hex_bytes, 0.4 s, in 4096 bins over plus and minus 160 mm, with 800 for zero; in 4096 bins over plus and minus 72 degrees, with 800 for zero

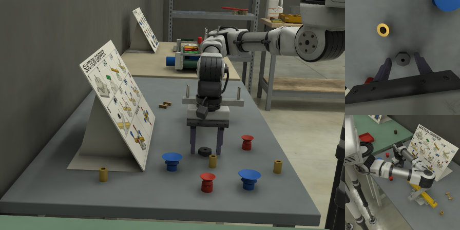R 106 434 1026, 0 100 0, -100 0 5, 59. Base. Camera 452, 1 31 95, 100 -3 0

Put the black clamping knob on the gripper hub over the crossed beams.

802800805800800800FEB800800800
